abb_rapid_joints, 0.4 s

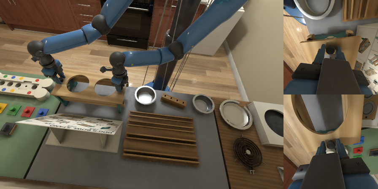R joints 30 43 49 0 -93 -136, 596 -509 173, 0 0 -100, 96 28 0, 36. L joints -44 33 68 0 -101 136, 477 -163 174, 0 0 -100, 100 4 0, 36. Torso joints 845. Base. Camera 843 95 833, -49 -16 -86, -43 90 8
T_ROB_R: MoveAbsJ [29.7,43.3,49.3,0.1,-92.8,-136.1], vmax, fine, tool0;
T_ROB_R: g_MoveTo 36.3;
T_ROB_L: MoveAbsJ [-43.7,33.1,67.6,-0.1,-100.6,136.1], vmax, fine, tool0;
T_ROB_L: g_MoveTo 36.3;
Set_torso [844.5];
Set_base [0.0,0.0,0.0];

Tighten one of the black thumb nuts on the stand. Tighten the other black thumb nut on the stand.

T_ROB_R: MoveAbsJ [29.7,43.1,49.6,0.1,-93.0,-136.1], vmax, fine, tool0;
T_ROB_R: g_MoveTo 2.4;
T_ROB_L: MoveAbsJ [-43.9,33.1,67.8,-0.1,-100.8,136.2], vmax, fine, tool0;
T_ROB_L: g_MoveTo 0.3;
Set_base [0.1,-0.1,0.0];
